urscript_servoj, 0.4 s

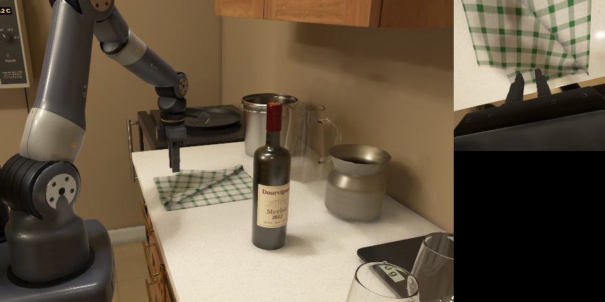R joints -42 28 95 0 57 41, 365 272 64, -1 -1 -100, 1 -100 1, 24. Torso joints 518. Camera 171 -780 480, 29 90 -33, 95 -31 1
servoj([-0.7282, 0.4926, 1.6620, -0.0027, 0.9966, 0.7180])
rq_move(200)
set_torso([0.518])

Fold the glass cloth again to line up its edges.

servoj([-0.7952, 0.6392, 1.4389, -0.0025, 1.0636, 0.4824])
